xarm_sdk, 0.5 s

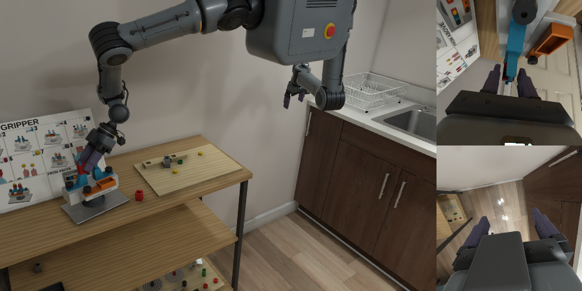R 350 -446 164, 24 -21 -95, -3 -98 21, 94. L 257 651 166, -15 69 -71, -98 -19 1, 38. Base. Camera -788 855 775, 72 -52 -47, -57 -82 4
right.set_servo_cartesian([349.6, -446.1, 164.3, 167.8, -13.6, 1.4])
right.set_gripper_position(850)
left.set_servo_cartesian([256.6, 650.9, 166.0, 178.9, 44.7, -79.6])
left.set_gripper_position(342)
base.move(0.0, 0.0, 0.0)

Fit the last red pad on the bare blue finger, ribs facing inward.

right.set_servo_cartesian([349.8, -445.7, 164.4, 167.8, -13.7, 1.4])
left.set_servo_cartesian([259.2, 631.8, 217.1, 180.2, 43.4, -77.5])
left.set_gripper_position(396)
base.move(-0.1, 0.1, 0.0)
